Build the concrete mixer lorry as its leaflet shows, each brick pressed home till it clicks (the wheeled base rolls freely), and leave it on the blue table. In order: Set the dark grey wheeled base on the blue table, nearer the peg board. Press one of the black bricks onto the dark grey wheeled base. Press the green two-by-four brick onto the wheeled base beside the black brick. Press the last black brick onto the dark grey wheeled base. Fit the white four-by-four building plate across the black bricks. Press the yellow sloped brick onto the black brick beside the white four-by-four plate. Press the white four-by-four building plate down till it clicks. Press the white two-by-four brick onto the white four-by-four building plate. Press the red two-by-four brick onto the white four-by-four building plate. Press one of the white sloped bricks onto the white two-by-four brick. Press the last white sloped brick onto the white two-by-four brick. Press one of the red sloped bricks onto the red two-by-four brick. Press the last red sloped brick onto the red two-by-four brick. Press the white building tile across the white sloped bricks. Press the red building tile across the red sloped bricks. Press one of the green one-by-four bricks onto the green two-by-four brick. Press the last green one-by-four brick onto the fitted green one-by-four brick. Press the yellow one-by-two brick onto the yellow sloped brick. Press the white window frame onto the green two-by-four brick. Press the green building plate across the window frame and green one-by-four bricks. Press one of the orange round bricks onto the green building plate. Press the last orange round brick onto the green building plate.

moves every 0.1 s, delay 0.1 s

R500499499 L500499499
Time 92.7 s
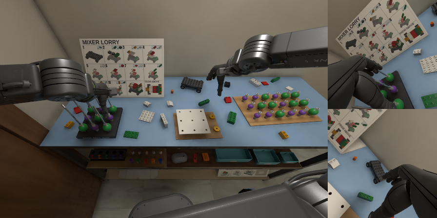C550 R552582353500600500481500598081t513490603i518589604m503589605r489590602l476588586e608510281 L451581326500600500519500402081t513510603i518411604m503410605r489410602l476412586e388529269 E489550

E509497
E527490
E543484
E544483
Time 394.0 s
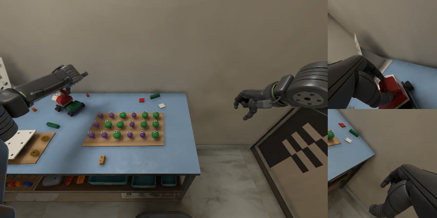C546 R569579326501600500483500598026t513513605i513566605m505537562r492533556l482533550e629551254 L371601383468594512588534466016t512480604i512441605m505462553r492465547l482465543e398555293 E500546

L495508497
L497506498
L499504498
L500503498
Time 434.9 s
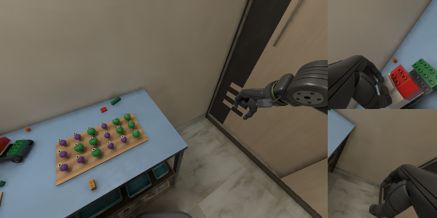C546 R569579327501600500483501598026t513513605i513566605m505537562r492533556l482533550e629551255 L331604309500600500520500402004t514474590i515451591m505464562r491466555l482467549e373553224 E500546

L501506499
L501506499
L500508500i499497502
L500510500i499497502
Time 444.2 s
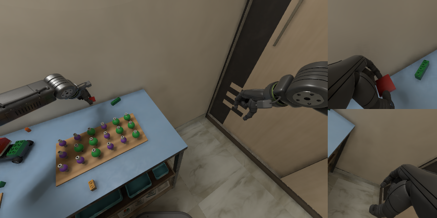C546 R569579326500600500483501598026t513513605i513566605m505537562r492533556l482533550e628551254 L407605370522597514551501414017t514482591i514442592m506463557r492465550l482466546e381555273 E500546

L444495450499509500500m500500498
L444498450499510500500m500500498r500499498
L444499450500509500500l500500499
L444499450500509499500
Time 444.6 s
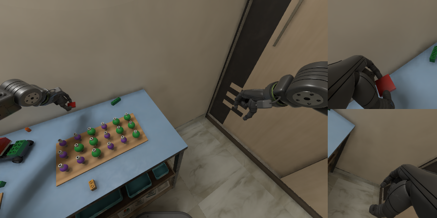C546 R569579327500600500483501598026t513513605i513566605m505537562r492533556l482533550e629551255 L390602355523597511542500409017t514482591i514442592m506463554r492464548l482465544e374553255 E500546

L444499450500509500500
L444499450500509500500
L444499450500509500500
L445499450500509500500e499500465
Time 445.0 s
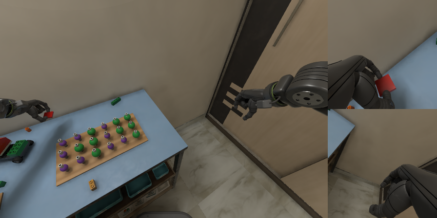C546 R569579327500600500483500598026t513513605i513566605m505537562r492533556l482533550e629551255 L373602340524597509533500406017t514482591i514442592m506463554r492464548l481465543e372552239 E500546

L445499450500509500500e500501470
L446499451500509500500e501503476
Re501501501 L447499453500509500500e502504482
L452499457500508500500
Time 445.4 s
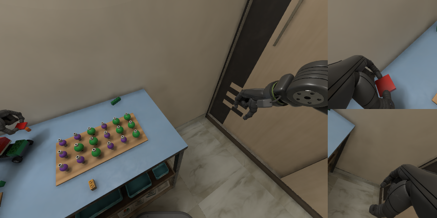C546 R569579327501600500483500598026t513513605i513566605m505537562r492533556l482533550e629551255 L356602325525597507524500403017t514481591i514442592m506463554r492464548l481465543e372552229 E500546

L460499463500507500500
L471499473
L483499484500503501500
hold
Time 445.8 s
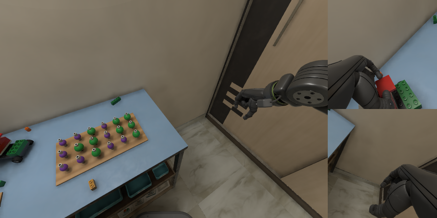C546 R569579327501600500483500598026t513513605i513566605m505537562r492533556l482533550e629551255 L342602313526596505517500401016t514481591i514442592m506463554r492464548l481465543e373553226 E500546

Lt499498499i500505498
L500499498t499499499i500504499m500500501r500501501l501500501
Lm500500502r500501502l501501502
hold
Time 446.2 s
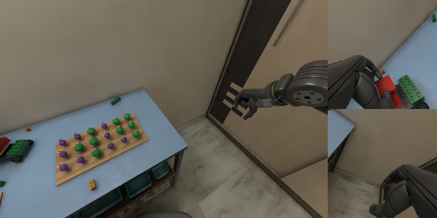C546 R569579327501600500483501598026t513513605i513566605m505537562r492533556l482533550e629551255 L340602311525597504515500401017t514481591i514442592m506463554r492464548l482465543e373553226 E500546

Lm500500502r500500502
L501499499500500499500
L501499500501500495500
L501498501501500491500
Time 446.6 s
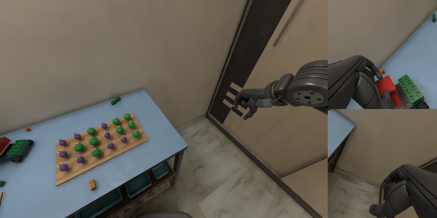C546 R569579327501600500483501598026t513513605i513566605m505537562r492533556l482533550e629551255 L340602311526597504516500401017t514481591i514442592m506463556r492465550l482466545e373553226 E500546

L500498501502499487500
L500498501502499486500
L500498500502499489500
L501498500
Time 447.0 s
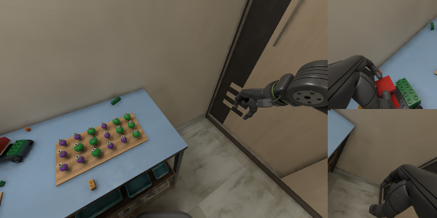C546 R569579327501600500483500598026t513513605i513566605m505537562r492533556l482533550e629551255 L340601311538592506516500401017t514481591i514442592m506463556r492465550l482466545e372553228 E500546

hold
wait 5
L501500499
hold
hold
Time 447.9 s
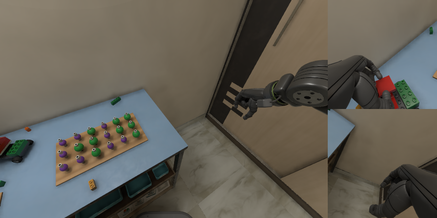C546 R569579327501600500483501598026t513513605i513566605m505537562r492533556l482533550e629551255 L340601312541591507517500401017t514482591i514442592m506463556r492465550l482466545e372553230 E500546

L501499499
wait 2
L499501498501500500500
L497504498502500499500
L496507498
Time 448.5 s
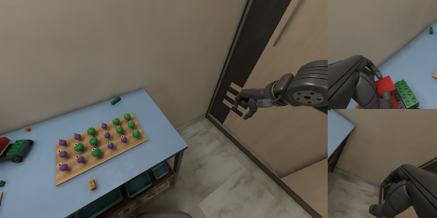C546 R569579327501600500483501598026t513513605i513566605m505537562r492533556l482533550e629551255 L340601312541591507516500401017t514482591i514442592m506463556r492465550l482466545e372553230 E500546

L496507498
L497506498
hold
L499502499
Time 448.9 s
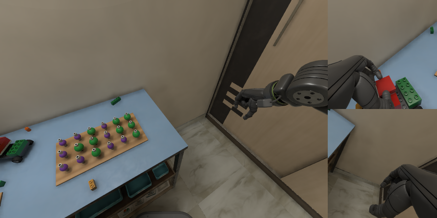C546 R569579327501600500483501598026t513513605i513566605m505537562r492533556l482533550e629551255 L339604311542590509516502401017t514482591i514442592m506463556r492465550l482466545e372554231 E500546

L499500499
hold
L499499499
L500500499
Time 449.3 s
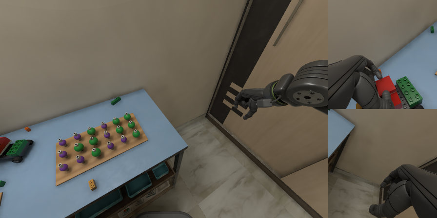C546 R569579327501600500483501598026t513513605i513566605m505537562r492533556l482533550e629551255 L338604311542590509516502401017t514482591i514442592m506463556r492465550l482466545e372554231 E500546

hold
L501502499
L501502499
hold
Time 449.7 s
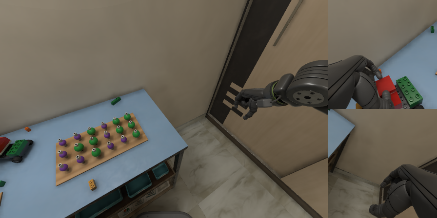C546 R569579327501600500483500598026t513513605i513566605m505537562r492533556l482533550e629551255 L338605311542590509517502401017t514481591i514442592m506463556r492465550l482466545e372554232 E500546

hold
Lt500499500i501505498l500500501
Lt500498500
Li501506497m500500499r500500499l500499500
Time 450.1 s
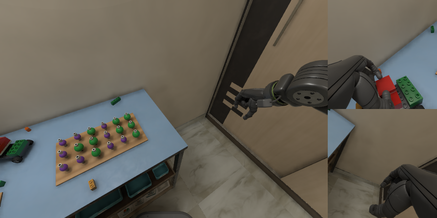C546 R569579327501600500483500598026t513513605i513566605m505537562r492533556l482533550e629551255 L338605311542590509517502401017t514481591i514442592m506463556r492465550l482466546e372554232 E500546

Lt500497499r500500498l500499499
Li500505498l500500499
L501499499t500499500i500502500r500500501l500501500
L501498499t500501500i500499500m500500501
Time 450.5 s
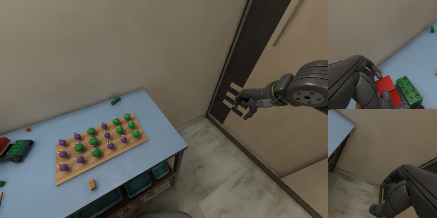C546 R569579327501600500483500598026t513513605i513566605m505537562r492533556l482533550e629551255 L338605311542590509516502401017t514481591i514442592m506463555r492465549l482466545e372554232 E500546

Lt500502500l500500501
L501497499t500503500i500498500
L503494498t500503500i500497500
L505490498t499504500i499494500m500500503r500500502l500500501
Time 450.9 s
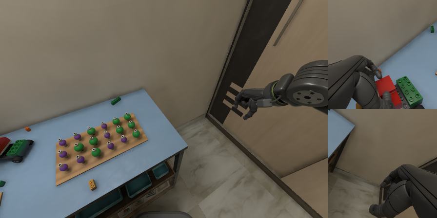C546 R569579327501600500483501598026t513513605i513566605m505537562r492533556l482533550e629551255 L338605311542590508516502401020t514484591i514441592m506463556r492465551l482466546e372554232 E500546

L505491498t499502500m500501504l501501502
Lm500500504l501501503
Lm500500503r500500502
Lm500500502
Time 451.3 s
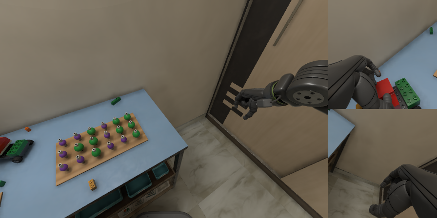C546 R569579327501600500483500598026t513513605i513566605m505537562r492533556l482533550e629551255 L340602311542590509516502401025t513486591i513435592m506463560r492465553l482467548e372554230 E500546

Ll500500501
Lr500501501l500500501
L501499499500500501500t501497500i501503500m500500501r500501502
L501499499499500506500t501491500i501509500
L502499499498500512500t501488500i501512500r500501501
L502499499497501517500i501511500
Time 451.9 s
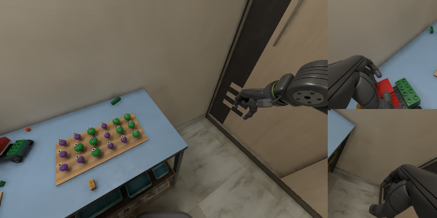C546 R569579327501600500483501598026t513513605i513566605m505537562r492533556l482533550e629551255 L340602311540591508517501401017t514482591i514440592m506463562r492466555l482467550e372554229 E500546

L502498499496500519500i501505500
L501498499496500520500t500500499i500501499
L502498499496500520500t500504498i501503498m500500499r500500499
L502499499496501521500t500504500i500501500m499500500r499500500
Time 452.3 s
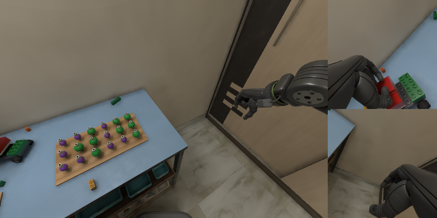C546 R569579327501600500483501598026t513513605i513566605m505537562r492533556l482533550e629551255 L339603311521598504516500401007t514474591i515447591m506463563r492466556l482467550e373552225 E500546

L502498500496501520500t501498500
hold
L501499499499500508500
L500502500t500498499i500503499m500500499r501500499
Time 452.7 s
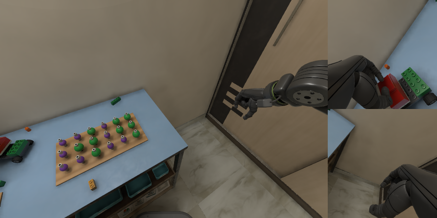C546 R569579327501600500483501598026t513513605i513566605m505537562r492533556l482533550e629551255 L339603311502600500515499401006t515474591i515449592m505463562r491466555l482467550e373551222 E500546

L500505499t500499500i499500500m501500500r501500500
L501507499t500499499i500502499
L501506499t500499500i500499500m500500501
L501506499
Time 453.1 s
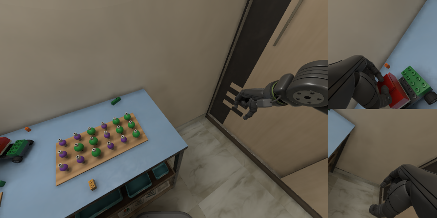C546 R569579327501600500483501598026t513513605i513566605m505537562r492533556l482533550e629551255 L339604311500600500516500401004t515473590i515450591m506464562r492466555l482467550e373550222 E500546

L501506499
L500507499
L500509499i499499502
L499510499t499501502
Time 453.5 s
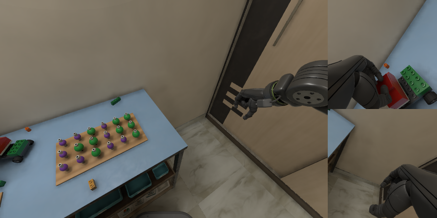C546 R569579327500600500483500598026t513513605i513566605m505537562r492533556l482533550e628551256 L339605311500600500516500401003t515472589i515449590m505464563r492466555l482467550e373551222 E500546

L499510499i499498502
L499509499
Li499498503
L499506499i499498503
